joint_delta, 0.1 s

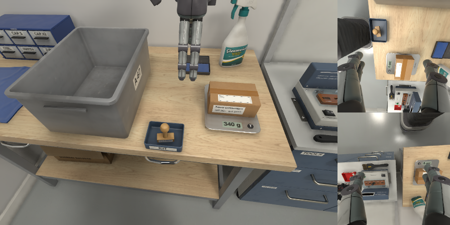R joints 151 66 -106 94 -69 116 120, 488 -362 297, 0 0 -100, 0 100 0, 126, tips 0 -75 146, 12 74 147, -12 74 147. L joints 140 17 -109 71 -56 94 50, 585 18 245, 0 0 -100, 100 0 0, 126, tips 0 75 145, 12 -74 147, -12 -74 147. Torso joints 150. Camera 224 10 454, 64 11 -76, 13 -99 -4

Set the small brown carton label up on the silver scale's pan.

L507514502510501509498499t500500500i500501500m500500500
